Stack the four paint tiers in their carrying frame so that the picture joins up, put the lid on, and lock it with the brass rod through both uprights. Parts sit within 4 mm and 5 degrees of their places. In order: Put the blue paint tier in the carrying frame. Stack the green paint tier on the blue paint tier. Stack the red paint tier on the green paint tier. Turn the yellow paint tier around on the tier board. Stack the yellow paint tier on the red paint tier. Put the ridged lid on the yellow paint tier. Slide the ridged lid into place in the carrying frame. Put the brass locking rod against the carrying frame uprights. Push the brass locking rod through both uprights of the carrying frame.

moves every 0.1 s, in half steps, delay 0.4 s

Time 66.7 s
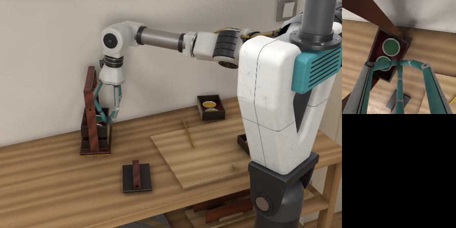C530 R437695587484599498599516501000t500493699i504505699m497506698e535623563

R501502497
R501504497
R502504496
hold
hold
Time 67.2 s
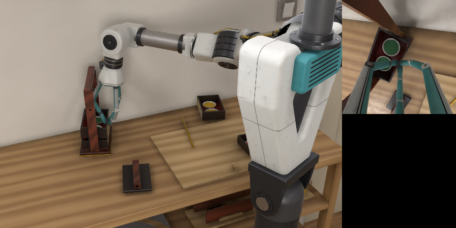C530 R436696587484599498599516501000t500493699i504505699m497506698e535624563

hold
hold
hold
Rt500523490i475482485m524483487
Rt500519493i479485489m519485490
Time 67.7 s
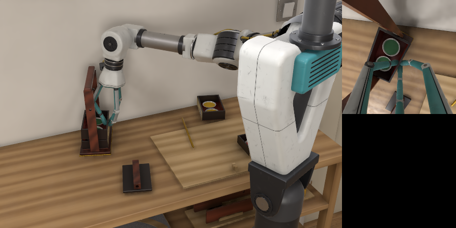C530 R437697587484599498599516501000t500493699i504505699m497506698e535624563

Rt500516494i482487491m516487492
Rt500514495i485488492m513488494
Rt500513495i487490493m512490494
Rt500512496i488491494m511491495
Ri489491495m510491496
Rt500512496m509492496
Rt500511496i490492495
Rm508492496
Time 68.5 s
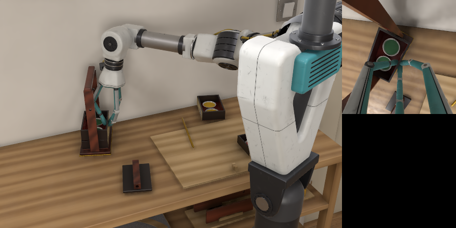C530 R436697587484599498599516501001t500492699i504505699m496505698e535624563

hold
hold
R502498496i491493495
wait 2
Rt500508497i493495497m506495497
R501498497t500503499i497498499m502498499
Rt500499500i500501500m499500500
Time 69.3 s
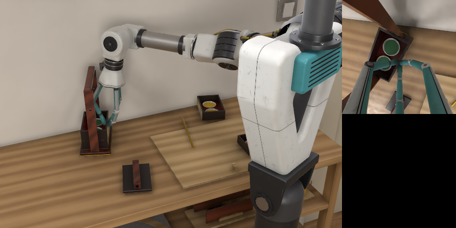C530 R436697587484599498599516501001t500491700i505504699m496505698e535624563

Rt500499500i501501500m499501500
Rt500499500i502501500m498501500
Rt500498500i502501500m498501500
Rt500495499i505503500m495503500
Rt500492500i509504500m491504501
Rt500494500m492503501
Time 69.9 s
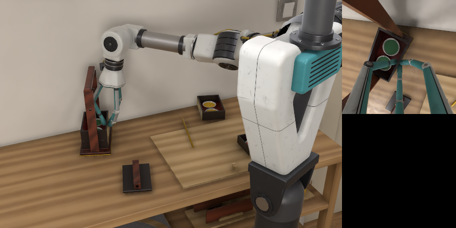C530 R437697587484599498599516501006t500489700i507506699m495506699e535624563

Rm494501501
R500496496
R500488496
R500478496
R501472497
R502470496
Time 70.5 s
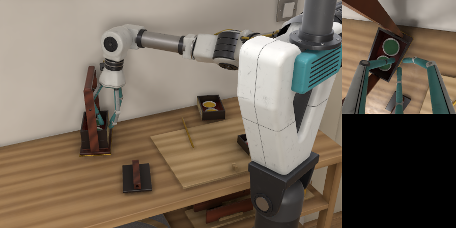C530 R437698587484599498599516501024t500481700i516510699m485510699e535624563

R502472496
R504472495
R516474495500502500500
R528474492500504500500
R541476491500506500500
